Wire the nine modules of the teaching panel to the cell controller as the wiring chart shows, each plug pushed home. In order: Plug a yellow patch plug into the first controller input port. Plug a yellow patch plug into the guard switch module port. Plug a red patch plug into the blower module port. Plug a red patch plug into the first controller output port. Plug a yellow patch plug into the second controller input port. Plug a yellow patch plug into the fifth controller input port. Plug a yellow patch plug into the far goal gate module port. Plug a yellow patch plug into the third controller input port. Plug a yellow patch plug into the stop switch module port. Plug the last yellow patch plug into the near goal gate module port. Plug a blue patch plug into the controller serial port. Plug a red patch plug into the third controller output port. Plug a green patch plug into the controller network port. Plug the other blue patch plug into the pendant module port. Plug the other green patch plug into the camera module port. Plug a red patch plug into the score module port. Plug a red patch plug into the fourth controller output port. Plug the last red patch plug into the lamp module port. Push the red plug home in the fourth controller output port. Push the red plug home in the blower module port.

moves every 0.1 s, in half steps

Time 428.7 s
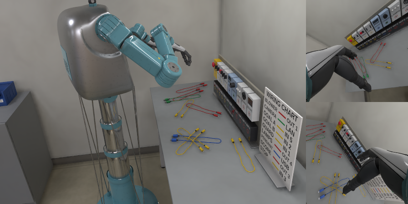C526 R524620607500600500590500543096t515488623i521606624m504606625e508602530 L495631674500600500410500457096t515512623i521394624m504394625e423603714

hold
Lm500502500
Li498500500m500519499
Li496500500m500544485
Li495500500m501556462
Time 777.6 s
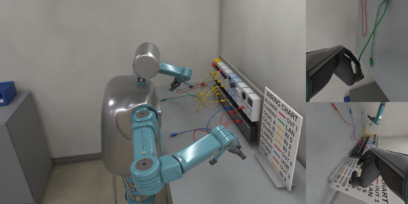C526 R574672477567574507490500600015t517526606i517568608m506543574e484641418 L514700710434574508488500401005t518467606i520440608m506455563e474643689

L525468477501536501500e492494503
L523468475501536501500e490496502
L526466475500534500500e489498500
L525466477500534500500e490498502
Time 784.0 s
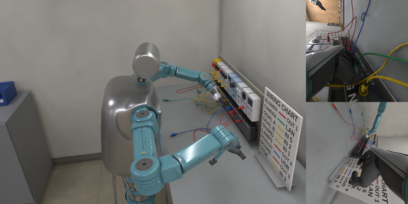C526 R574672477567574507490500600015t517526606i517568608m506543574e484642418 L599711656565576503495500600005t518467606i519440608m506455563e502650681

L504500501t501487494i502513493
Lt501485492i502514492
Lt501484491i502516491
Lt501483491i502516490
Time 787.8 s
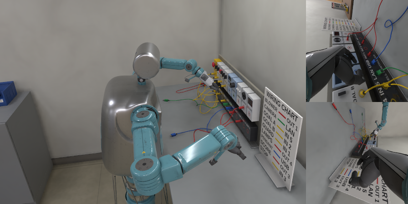C526 R574672477567574507490500600015t517526606i517568608m506543574e484642418 L584678649562574526462500592015t517474607i517432608m506457574e481640688

L500448480499462501500
L495460482500462500500
L492466482500462500500
L488472480500462500500e528482494
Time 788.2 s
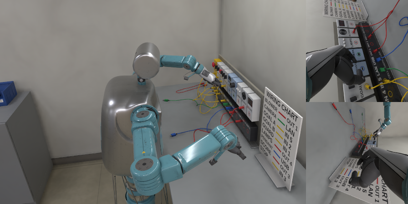C526 R574672477567574507490500600015t517526606i517568608m506543574e484642418 L582670646552574542438500578015t517474607i517432608m506457574e484638688

L487480479500462500500e528480494
L485484481500464500500
L484488479499464501500
L483492481500462500500
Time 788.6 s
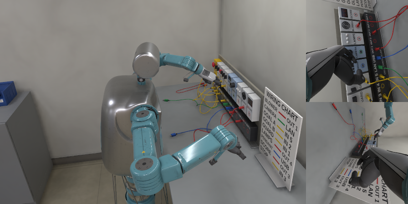C526 R574672477567574507490500600015t517526606i517568608m506543574e484641418 L578667642539574554419500558015t517474607i517432608m506457574e492634686

L483494481500462500500
L480496481500462500500
L478498479500464500500
L478500479500464500500e553476473
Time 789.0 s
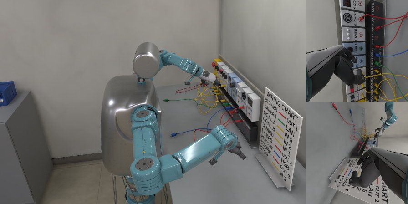C526 R574672477567574507490500600015t517526606i517568608m506543574e484641418 L573666639523574563406500534015t517474607i517432608m506457574e502631681

L478500479500462500500
L480498481500462500500
L480498481499464501500
L477500481500464503500e550478459
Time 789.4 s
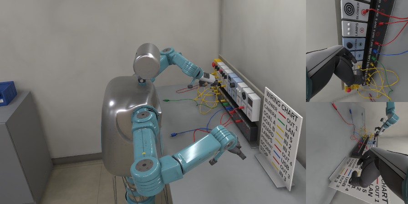C526 R574672477567574507490500600015t517526606i517568608m506543574e485642418 L568666635505575566400500507015t517474607i517432608m506457574e514627674

L477502481501464501500e544470454
L478502479501462501500e540460452
L478502479500462500500e531446450
L480500481500464500500e521436449
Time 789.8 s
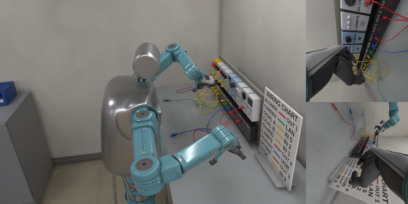C526 R574672477567574507490500600015t517526606i517568608m506543574e484642418 L562666630487574566402500480015t517474607i517432608m506457574e522618664

L478498482500464500500e516436446
L477500481500462500500e516446446
L477502481500462500500e514456447
L477504481500464500500e513466452
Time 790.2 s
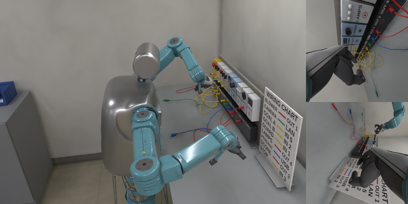C526 R574672477567574507490500600015t517526606i517568608m506543574e484642418 L556666626470574560411501454015t517474607i517432608m506457574e525607652

L474506481499464501500e512476459
L474510481499464501500e512482462
L474514481500464500500e512486462
L471516481500464500500e510488463
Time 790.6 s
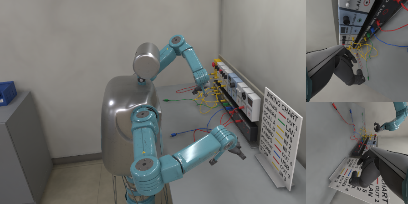C526 R574672477567574507490500600015t517526606i517568608m506543574e484642418 L550669622455574549427500432015t517474607i517432608m506457574e528602643

L468516481500462500500e508486466
L467518482500462500500e506488467
L467524482499464501500e509498476
L467528482499464501500
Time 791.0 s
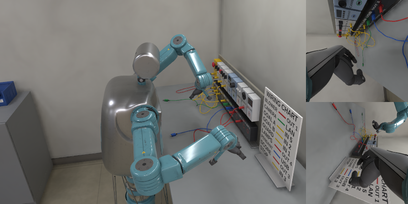C526 R574672477567574507490500600015t517526606i517568608m506543574e484642418 L542673617443574535448500414015t517474607i517432608m506457574e530601636

L466530484500464500500
L463532484500464500500
L461534483499464501500
L459538483499462501500
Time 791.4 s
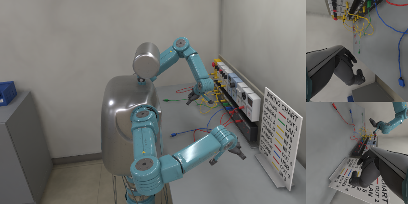C526 R574672477567574507490500600015t517526606i517568608m506543574e484642418 L534680613436574518473500404015t517474607i517432608m506457574e532604635

L457542484500462500500
L457544484500464500500
L456546486500464500500
L456546486500462500500
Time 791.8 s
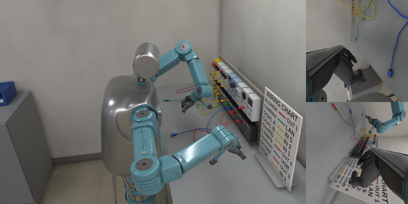C526 R574672477567574507490500600015t517526606i517568608m506543574e484642418 L524690609433575500500500400015t517474607i517432608m506457574e535610636

L457546484499462501500
L456546483499464501500
L456550486500464500500
L460564487500468500500
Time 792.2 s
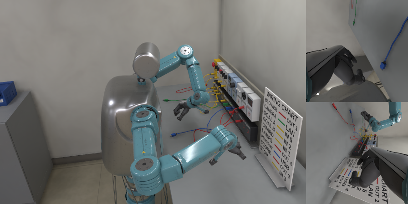C526 R574672477567574507490500600015t517526606i517568608m506543574e484642418 L515701605436574482527500404015t517474607i517432608m506457574e537616640

L467574488500472500500
L480570492499482499500e513542498
L491556497499492499500
L497532500
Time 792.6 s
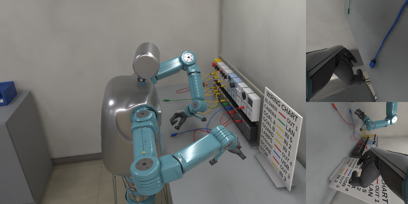C526 R574672477567574507490500600015t517526606i517568608m506543574e484642418 L511714603438574475538500407015t517474607i517432608m506457574e539626639

L500512500
hold
hold
L500500500
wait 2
L499518499
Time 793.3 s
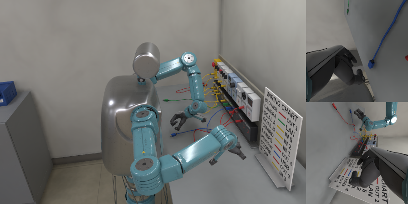C526 R574672477567574507490500600015t517526606i517568608m506543574e484642418 L511715603438574475538500407015t517474607i517432608m506457574e540627639

L499536499500502500500
L500542500
L500540500
L499536501
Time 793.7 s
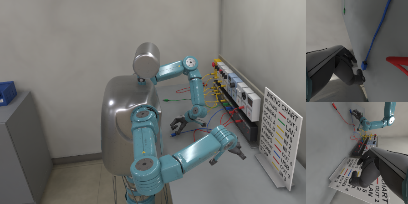C526 R574672477567574507490500600015t517526606i517568608m506543574e484642418 L511723603438574475537500407015t517474607i517432608m506457574e541633637

L500532500
L500524500
L500518500
hold
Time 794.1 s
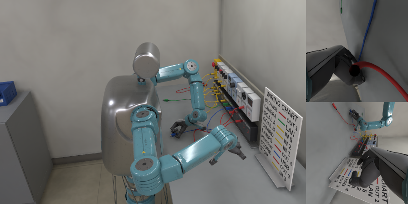C526 R574672477567574507490500600015t517526606i517568608m506543574e484642418 L511729603438574475537500407015t517474606i517432607m506457574e542638636

hold
Lt501496500i501505500
hold
hold
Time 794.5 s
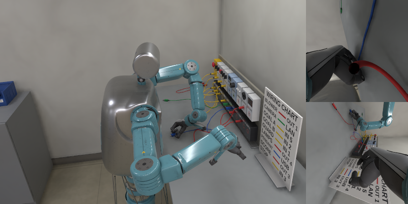C526 R574672477567574507490500600015t517526606i517568608m506543574e484642418 L511729603438574475537500407010t517471606i518436607m506457574e542638636

Lt500497500i500504500
Li500504501
Li500504501
Lt501497501i501504501
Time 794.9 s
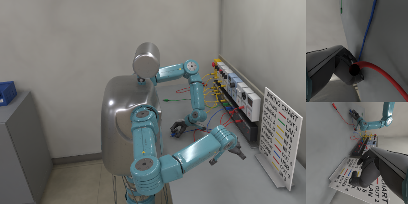C526 R574672477567574507490500600015t517526606i517568608m506543574e484642418 L511729604438574476537500407006t517469606i518439608m507457574e542637636

L501504499t501497500i501505500
Lt501498499i501503499m500500499
Lt501493496i501508496m500500497
Lt502487492i502513492
Lt502485492i503514492m500500497
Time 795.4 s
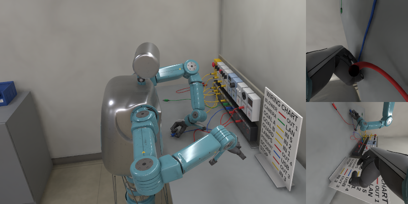C526 R574672477567574507490500600015t517526606i517568608m506543574e484642418 L511729603438574476537500407005t517468606i518439607m507456572e542638636

Lt502484493i503515492m500500497
Lm500500497
Lm500500497
Lt502485492m500500497
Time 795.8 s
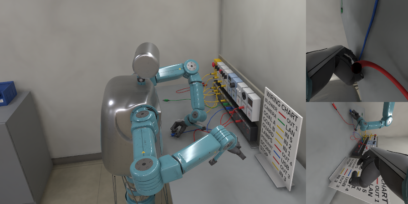C526 R574672477567574507490500600015t517526606i517568608m506543574e484641418 L510728603438574476537501407004t517467606i521440607m507456569e542637636

L503508500
Lm500500497
hold
Lm500500497
hold
L503500500
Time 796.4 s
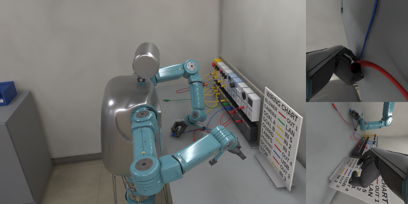C526 R574672477567574507490500600015t517526606i517568608m506543574e484642418 L510728603438574476537501407004t518467606i521439607m507456564e542637636

L503484500m500499499
L501458501
L500432500499502501500t502489494i500513493
L501414501500504500500t501493497i498509496m500499499
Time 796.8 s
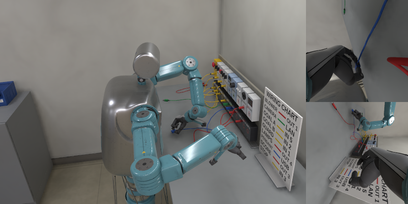C526 R574672477567574507490500600015t517526606i517568608m506543574e484642418 L511720603438574476536500407004t518467606i521440608m507455563e541631638

L506402506500508500500e479424513
L512396508500512500500t501491496i499510495
L514396508500518503500t501489494i502511494
L517396511500522503500t502487493i503512493
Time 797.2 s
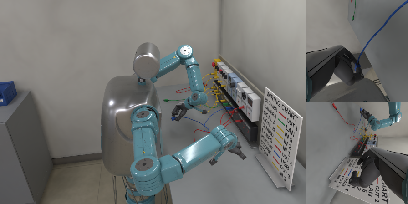C526 R574672477567574507490500600015t517526606i517568608m506543574e484642418 L513698605436575481528500404005t518467607i518440608m507455562e535615641

L520396514501522501500t502486492i503514492
L519396515501524501500t502484491i503515490m500500501
L519398515500524503500
L522398515499526501500t502483491i501516490e462444497
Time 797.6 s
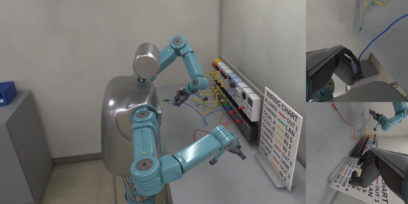C526 R574672477567574507490500600015t517526606i517568608m506543574e484642418 L517676608434575492512500401005t518467606i520440608m507455563e528602643

L526400516500530500500e456434486
L526408516501534501500e459442483
L527420518501538501500e456442474
L529434519501538501500e451440467
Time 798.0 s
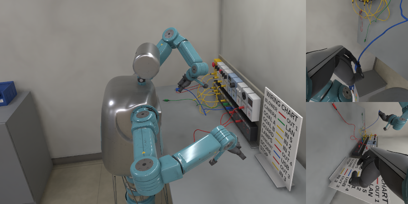C526 R574672477567574507490500600015t517526606i517568608m506543574e484642418 L523657613434575508487500401005t518467607i518440608m507455563e518589639

L527444518501538501500t502484492i503515492e453446469
L526456516500538500500t501486493i502513493m500500499e461462480
L527466518500538500500t501490495i502510495e470476494
L526476519500538500500t500492496i501508496e479488505
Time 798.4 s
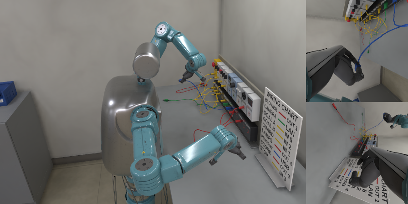C526 R574672477567574507490500600015t517526606i517568608m506543574e484642418 L529646617438574526460500408005t519468607i518440608m507455562e510581635

L526482519501536499500
L524486518501536499500
L526492516500538500500
L526496516500538500500
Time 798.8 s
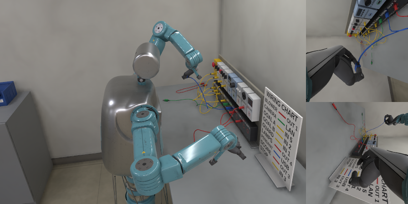C526 R574672477567574507490500600015t517526606i517568608m506543574e484642418 L535643622448574542437500422005t518468607i518440608m507455562e507580639

L524500518500538500500
L524500518500538500500
L524500518500536500500
L524500518500536500500
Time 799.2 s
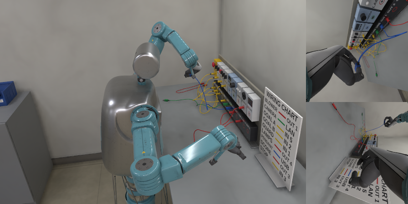C526 R574672477567574507490500600015t517526606i517568608m506543574e484642418 L541643626461574555418500443005t518468607i518440608m507455562e505582645

L526500516499538499500
L524500515499538499500
L523500516501536499500
L524500518501536499500
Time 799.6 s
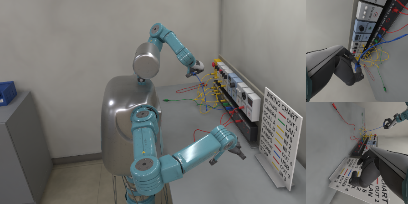C526 R574672477567574507490500600015t517526606i517568608m506543574e484642418 L547643630478574563405500468005t518468607i518440608m507455562e502586654

L524500518500538500500
L524502518500538500500e482538554
L524502518500538500500e486550558
L524504518500536500500e489558558
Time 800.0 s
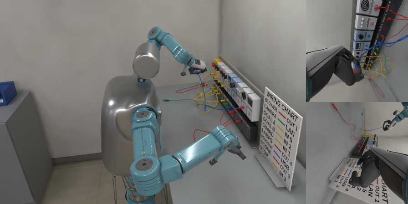C526 R574672477567574507490500600015t517526606i517568608m506543574e484642418 L553643634497574567400500495005t518468607i518440608m507455562e499594665

L523506516499536499500e482556554
L523508516499536499500e476556552
L523510516500538500500e476562549
L523514516500538500500e473566546
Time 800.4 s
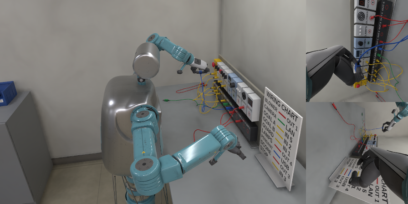C526 R574672477567574507490500600015t517526606i517568608m506543574e484642418 L559645637515574565403500522005t518468607i518440608m507455562e494606676

L523516516500536500500t500490495i502510494m500500501e467558540
L522518515500536500500t500488494i502512493
L520522514500538500500t501487493i503513492
L520524516500538500500t501485492i503515491
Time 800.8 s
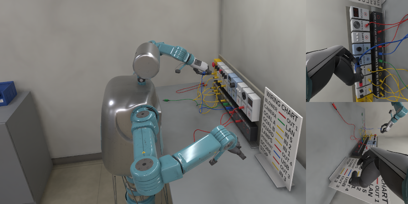C526 R574672477567574507490500600015t517526606i517568608m506543574e484642418 L564649640532574559412500548005t518468607i518440608m507455563e487618684

L520528516500538500500t501484491i503516490
L520530514499538499500t501483491
L519532512499536499500i501516489
L517536514500536500500
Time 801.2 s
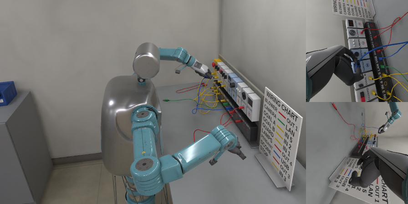C526 R574672477567574507490500600015t517526606i517568608m506543574e484642418 L569655643547575547429500570005t517467607i520440608m507455563e480629688

L517538514500538500500
L519542512500538500500
L519544512500538500500
L517544514500538500500
